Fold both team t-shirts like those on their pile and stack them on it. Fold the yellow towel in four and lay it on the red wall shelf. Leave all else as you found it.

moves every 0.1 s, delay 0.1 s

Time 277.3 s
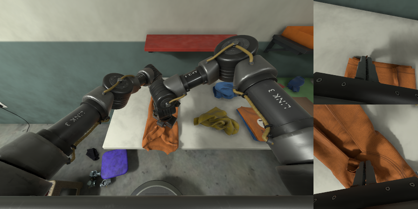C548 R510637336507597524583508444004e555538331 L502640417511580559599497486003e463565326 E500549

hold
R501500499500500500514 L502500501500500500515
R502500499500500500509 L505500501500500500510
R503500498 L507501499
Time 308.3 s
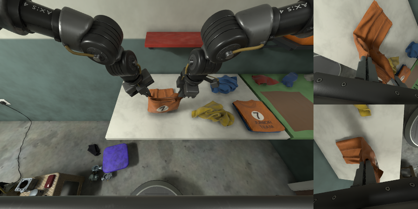C548 R527590348488593534500534406003e591503315 L489590349529590533584459537003e414500316 E500549

R500508488499500500500 L498508488
R499514481498500500500 L498514481498498500500
R499519477497500500500 L498518476497498501500
R499523476497499500500 L499523475496497501500
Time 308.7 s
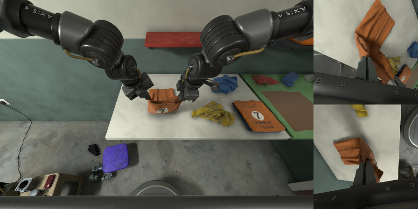C548 R527593344488594533500533406003e591504316 L488593345529590532583460538003e414501316 E500549

R500524477497499500500 L499525476496497501500
R500525478497500499500 L498525478495494500500
R499524481497500499500 L498523480495490500500e514508507
R498524483498500499500 L498523482495486499500e517508507
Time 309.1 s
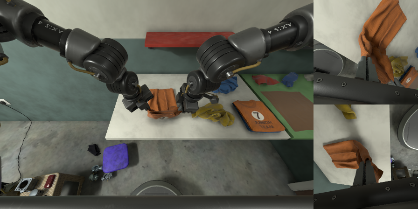C548 R526601336487595530501530405003e589509319 L488601337527592529582462543003e418505319 E500549

R499524484498500499500 L499524484495484499500e519510508
R499524483498500499500 L499526484494483499500e519513509
R499525484498500500500 L500527485494483499500
R498525485498500500500e487516509 L499527486494483499500
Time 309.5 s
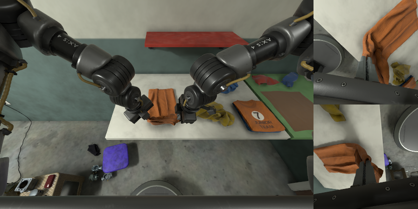C548 R526610330489596527501528404003e584514323 L487610330523593528571465560003e425509322 E500549

R499527487497500499500 L499526487494482499500
R499525489 L498524488494482499500
R500525490498501499500 L498523490495482499500
R500523491 L498523491496482499500
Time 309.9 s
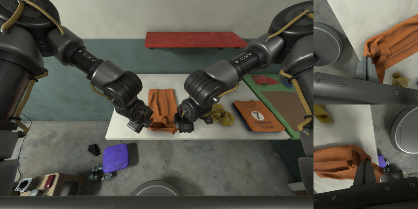C548 R525622323490597524502524403003e580522326 L487622324517595525552470580003e432516326 E500549

R500521492498500499500 L498522492496482499500
R500521491 L498522493496482499500
R500521492498500499500 L498523494496482499500
R500523493 L498523494496482500500e514517504
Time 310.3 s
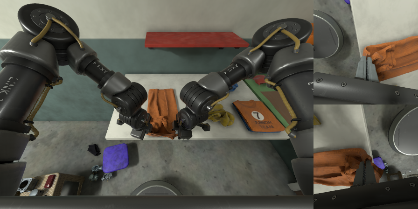C548 R525631320491597522501522403003e576530329 L486631321513597523530474592003e437524328 E500549

R500523495498500500500 L497523494496483500500e513517503
R500520496498500500500 L498518495497486500500
R500514498499500500514 L499513496498490499514
R500507497500500500504 L499507496499494499504
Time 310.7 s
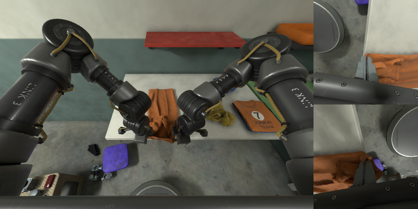C548 R525639318491598520501520402003e575538331 L485639319509598520509479597003e441530330 E500549

R500503494500500500510 L499503495500498500510
R501500492 L501501494
R501500491500500500515 L501500492500500500515
R500498493500499500500 L501499493499501500500
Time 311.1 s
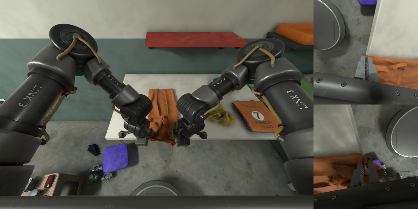C548 R526641316491598520501520402013e575540331 L485641317508598520504480598005e443532330 E500549

R500495496499497499503 L499494495499503500520
R501483499498494499500 L499482498499506500500
R503472501498491499504e512469494 L498469500499509501503
R502465503498490500500 L498462502498510501500
